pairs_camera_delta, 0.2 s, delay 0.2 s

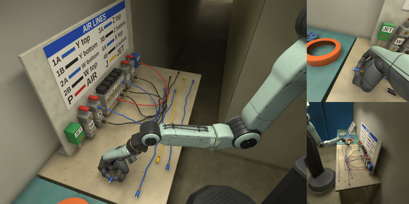R -163 305 771, -14 95 28, -92 -23 33, 0, tips 23 42 128, 25 68 130, 8 53 75, -14 51 68. Base. Camera 762, 0 -76 -66

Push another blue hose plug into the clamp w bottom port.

position x=-10 y=-60 z=+38 rotation rx=+0.4 ry=+13.6 rz=+5.8 grip=+1 thumb thumb_x=+2 thumb_y=+17 thumb_z=-9 index index_x=+2 index_y=-15 index_z=-10 middle middle_x=+0 middle_y=+1 middle_z=+0 ring ring_x=+0 ring_y=+1 ring_z=+0 | base forward=+0 left=+0 turn_left=+0.0
